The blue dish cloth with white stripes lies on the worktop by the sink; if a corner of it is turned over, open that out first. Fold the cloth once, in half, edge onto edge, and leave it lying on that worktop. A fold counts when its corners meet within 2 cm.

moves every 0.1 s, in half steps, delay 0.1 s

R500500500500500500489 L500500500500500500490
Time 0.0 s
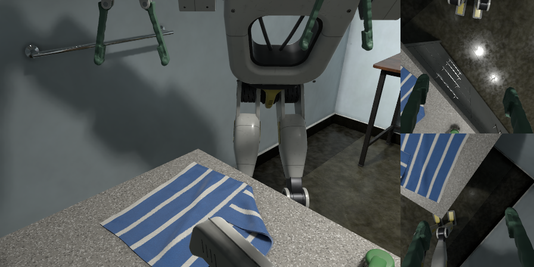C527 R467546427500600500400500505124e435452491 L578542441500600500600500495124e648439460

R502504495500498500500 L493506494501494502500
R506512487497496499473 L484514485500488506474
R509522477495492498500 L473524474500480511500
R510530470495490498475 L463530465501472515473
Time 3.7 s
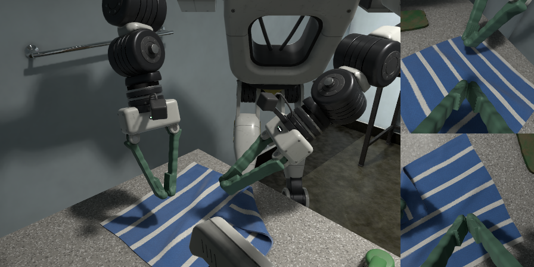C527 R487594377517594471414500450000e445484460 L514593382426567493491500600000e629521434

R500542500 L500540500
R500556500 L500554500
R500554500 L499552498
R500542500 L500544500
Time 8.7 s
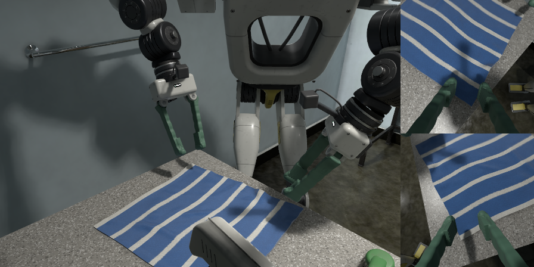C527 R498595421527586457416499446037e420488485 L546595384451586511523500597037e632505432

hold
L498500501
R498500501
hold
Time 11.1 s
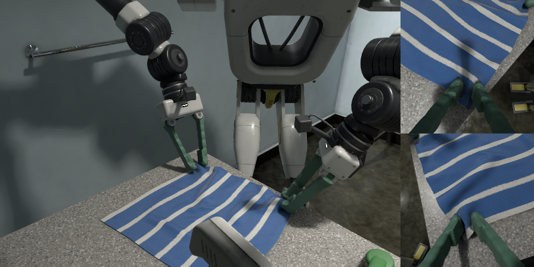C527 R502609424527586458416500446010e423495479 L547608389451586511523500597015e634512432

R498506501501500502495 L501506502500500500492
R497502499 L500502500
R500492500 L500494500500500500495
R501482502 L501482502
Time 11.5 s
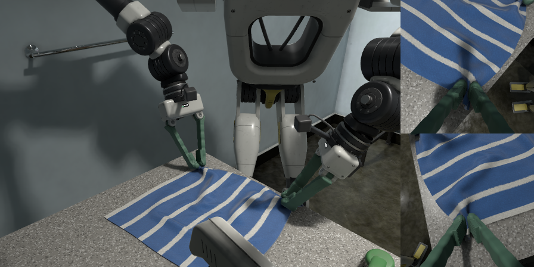C527 R502608424527587458416500446002e423495478 L547608389451587511523500597002e635512432

R503470503 L503468503
R504466505 L504466505
R503476503 L504478505
L501492502
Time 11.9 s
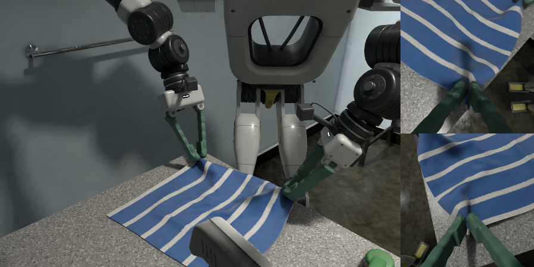C527 R502602425527587458416500446002e423491480 L548602390451587511523501597002e637508432

L500500500502500499500
hold
hold
hold
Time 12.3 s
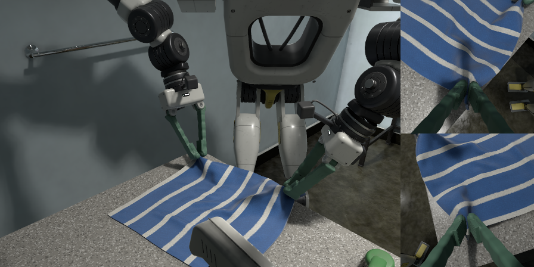C527 R502602425527587458416500446002e423491480 L548602390451587512523500597002e637508432

hold
hold
R502500499
hold
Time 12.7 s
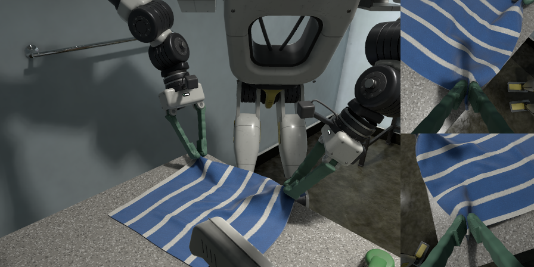C527 R502602425527587458416500446002e423491480 L548602390451587512523500597002e637508432

L502500499
hold
hold
hold
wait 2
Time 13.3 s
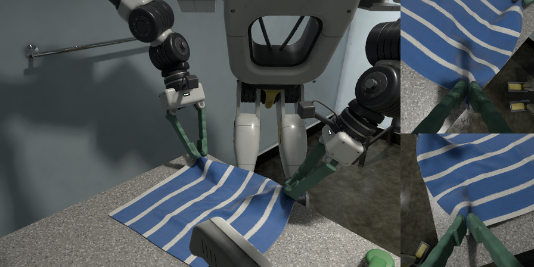C527 R502602425527587458416500446002e423491479 L548602390451587512523500597002e637508432

hold
hold
hold
hold
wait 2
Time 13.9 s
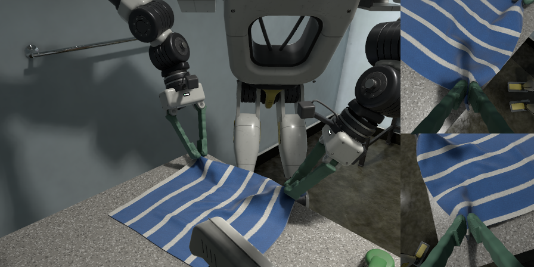C527 R502602425527587458416500446002e423491479 L548602390451587512523500597002e637508432

hold
hold
hold
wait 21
R503486507502510499500e504492494 L506484498498510501500
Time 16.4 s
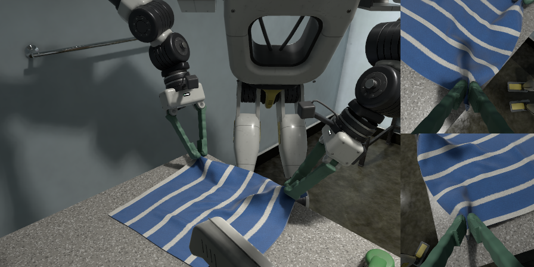C527 R502602425527587458416500446002e423491479 L548602390451587512523500597002e637508432

R508468516504520500500e517470489 L512466498496520501500
R512444521506524504500e534444476 L518444497494526502500
R516430524508524505500e548422473 L521428498495524504500
R517420523508516505500 L519414499495516504500
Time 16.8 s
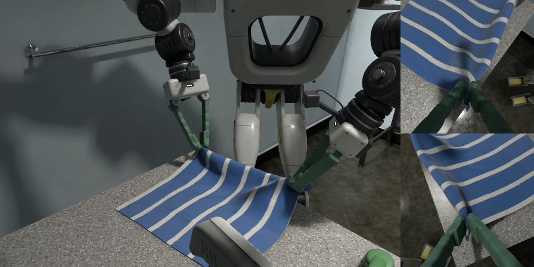C527 R504594428520588458409500458002e429480476 L550594389452586516536503593002e638500432

R519414521508506505500 L514410503
R520412518508502503500 L510406505496502501500
R522412517508500503500 L508406505495500504500
R523410515508500503500 L508408505495500504500
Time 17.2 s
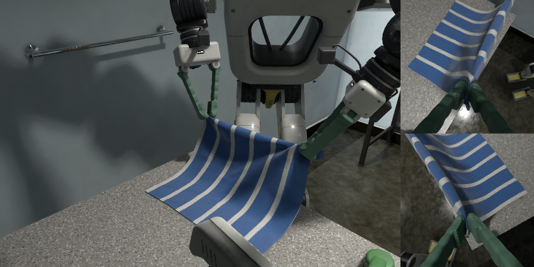C527 R508578432516590461407500463002e435467478 L553577390451586516541507591002e643490433

R523410515508500503500e524434534 L511406506495500504500
R523412515508500503500e520442535 L511406506495500504500
R521412516508500503500e521444537 L508406505497500503500
R518410513 L505408502498500501500
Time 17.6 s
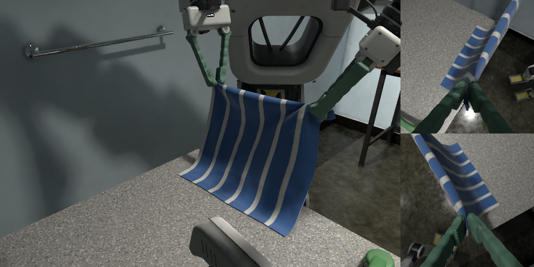C527 R513556436514593466407500463002e441449487 L555554391448585511540512591002e651476437

R509416507504500500500 L497418497498500501500
R488456492 L478470483
R468502472 L461526466498500501500
R453542456500498500500 L448562453493500505500
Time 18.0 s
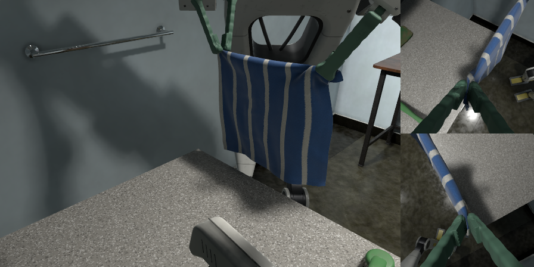C527 R513543436513594468407500463002e440446493 L553543390448585510540514591002e645473438

R446558448496500500500 L443566447486500509500
R447562450490500497500 L446562448480500514500
R446558454488500496500 L447558452475498518500
R445556457488500496500 L444558453473498519500
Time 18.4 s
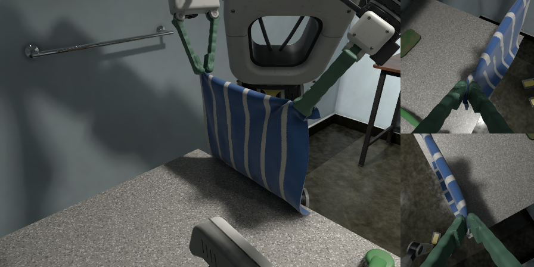C527 R504553426514593466407500462002e434454490 L543555380443582504540523589002e639481435

R443558451488500496500e452570503 L442558449476498516500
R441558447490500495500 L441556446480498514500
R439556446490502497500 L441556446480498514500
R441554447490502497500 L444558449481498512500
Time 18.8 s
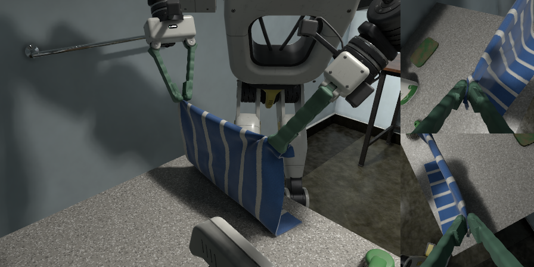C527 R490567415518589459408501462002e423470491 L529568368434574490535543583002e631498433

R445556452490500497500 L451562457485498510500
R459568464493500498500 L467576470490498508500
R475582480 L485586484497498503500
R502582499 L510576505507500495500
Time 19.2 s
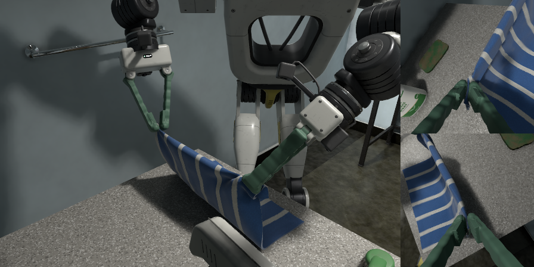C527 R481578407519587455407500462002e420478491 L521580361430569484533551580002e622509434

R525570520 L531556525517500487500
R548548542 L547534540525500482500
R563532557 L556522551529500480500
R568524562 L565518559526500479500
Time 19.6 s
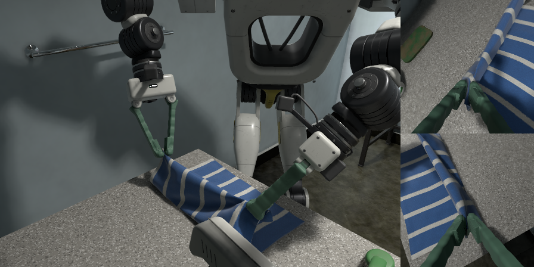C527 R487593412519587454407500462002e422484484 L527593366436576494536537586002e620512435

R568520560e519512467 L568520560525500482500
R558516551e520508469 L563516553520500486500
R545510540 L549512543515502490500
R526504522 L526504524509502495500
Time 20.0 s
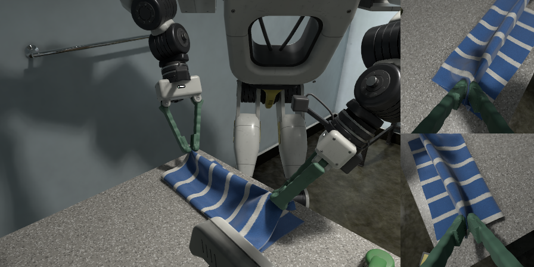C527 R500597423518587454407500463002e427485477 L540597378445583505539520590002e629507433

hold
hold
L500500500
hold
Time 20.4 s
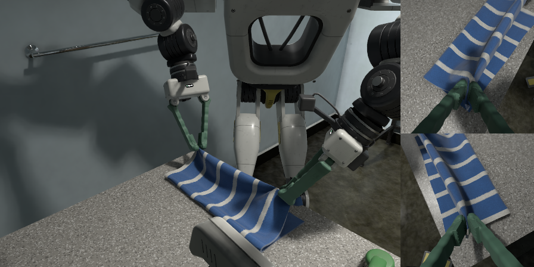C527 R502598425519587454407500462002e428485476 L542598380446584508540517590002e630507433

hold
hold
hold
hold
hold
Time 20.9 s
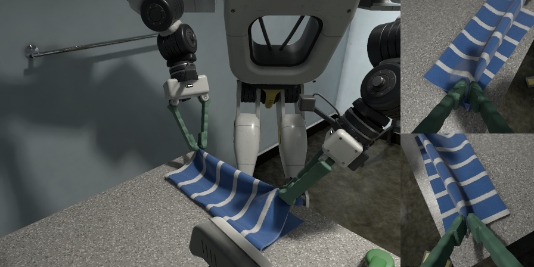C527 R502598425519587454407500462002e428485476 L543598380446584508540517590002e630507433

hold
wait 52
R500482500500502500500 L493480494493502503500
R499464498500504500500 L486460486486504508500
R499446496500506500500 L479442478477506513500
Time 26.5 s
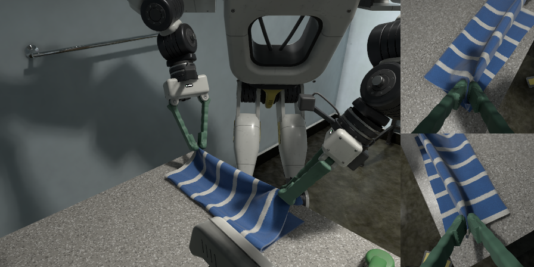C527 R502595425518587454407500463002e428482477 L541595379445583506540521589002e632505432

R496438495500508500500 L474438476474508516500
R492434490500510500500 L470438471471508520500
R485436484500512500500 L468446472471508520500
R472444478500512500500 L467456474471508520500
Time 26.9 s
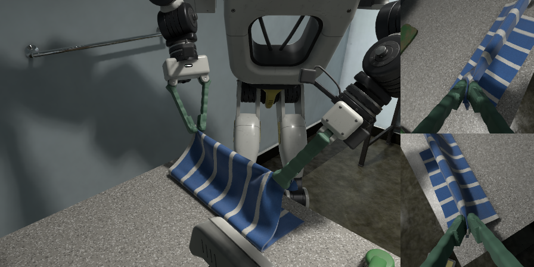C527 R500582423516587452405500469002e429472481 L536582374436576494542542581002e639501432

R460458473501510502500 L465460475470508518500
R449482468501508502500 L455472472474506516500
R449504468 L449490466482506513500
R454528468 L446524465490504508500
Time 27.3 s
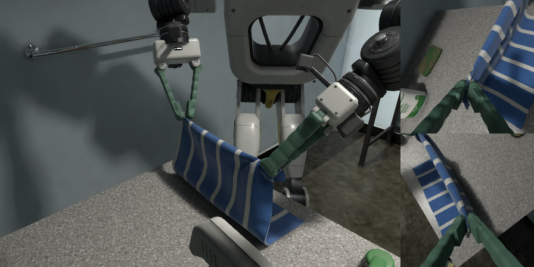C527 R492575417512587452403500475002e425471487 L527575368427566484540561569002e637504432

R460544473 L450550464494500502500
R464550477 L456564468
R469548480 L462564474
R478552487e486542497 L486560492500498500500
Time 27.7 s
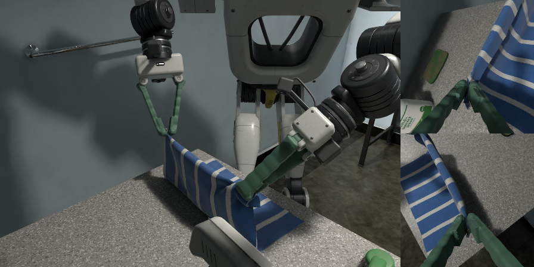C527 R484584412512587452403500475002e422478487 L517585361425564483540564566002e619516435

R492556497e492538490 L518556513501498497500
R517548511 L540540521510498492500
R542530525 L547520527522500485500
R554518535 L547508529528502479500
